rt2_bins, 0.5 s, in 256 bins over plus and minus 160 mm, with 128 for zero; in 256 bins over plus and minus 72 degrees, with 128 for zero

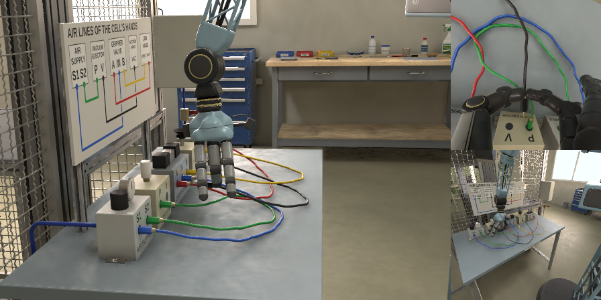R 723 115 90, -6 14 -99, 12 98 13, 0, tips 0 -14 158, 30 109 168, 0 9 160, -30 110 168. Base. Camera 874 1393 493, -13 -96 -24, -99 14 -2

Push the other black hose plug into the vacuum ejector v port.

0 160 109 105 128 128 121 254 128 130 127 128 126 130 128 125 126 128 127 129 128 128 128
